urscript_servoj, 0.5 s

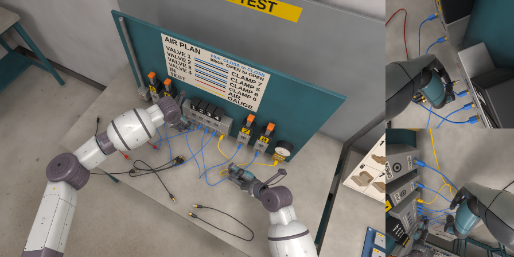R joints 89 40 -57 91 98 -60 138, 833 -19 936, 20 98 -3, 0 -4 -100, 8, tips 24 38 133, 26 79 136, 9 54 93. L joints 107 37 -72 69 76 -84 130, 940 236 871, 22 -65 -73, 5 -74 67, 0, tips 25 -43 133, 27 -70 136, 9 -56 78. Torso joints 377. Base. Camera 469 -84 1949, 40 25 -88, 49 -87 -3
servoj([1.5605, 0.6962, -0.9928, 1.5941, 1.7018, -1.0463, 2.4009]) # right
rq_move(237) # right
set_thumb([0.024, 0.038, 0.133]) # right
set_index([0.026, 0.079, 0.136]) # right
set_middle([0.009, 0.054, 0.093]) # right
servoj([1.8649, 0.6515, -1.2653, 1.2003, 1.3182, -1.4704, 2.2619]) # left
rq_move(255) # left
set_thumb([0.025, -0.043, 0.133]) # left
set_index([0.027, -0.070, 0.136]) # left
set_middle([0.009, -0.056, 0.078]) # left
set_torso([0.377])
set_base([0.000, 0.000, 0.0000])

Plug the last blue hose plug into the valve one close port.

servoj([1.5602, 0.6961, -0.9925, 1.5932, 1.7028, -1.0465, 2.3996]) # right
rq_move(236) # right
set_thumb([0.023, 0.037, 0.133]) # right
set_index([0.027, 0.079, 0.136]) # right
set_middle([0.009, 0.054, 0.092]) # right
servoj([1.8744, 0.6165, -1.2634, 1.1323, 1.3184, -1.4778, 2.2276]) # left
set_thumb([0.026, -0.048, 0.131]) # left
set_index([0.028, -0.065, 0.133]) # left
set_base([0.000, 0.000, 0.0004])
